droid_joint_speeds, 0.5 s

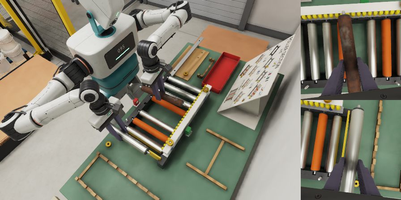R joints 123 73 -97 125 -80 96 -129, 392 -311 170, 25 0 -97, 2 -100 1, 31. L joints 113 4 -88 89 -76 93 -87, 412 -56 172, 16 1 -99, 12 -99 1, 31. Torso joints 306. Base. Camera 750 -465 885, -41 41 -81, 80 60 -10

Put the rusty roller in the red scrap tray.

[0.01, -0.71, -0.04, 0.05, 0.09, -0.23, 0.72, 1.00, 0.03, 0.54, -0.10, 0.18, 0.06, 0.11, 0.44, 0.84, 0.000, 0.000, 0.000, 0.000]
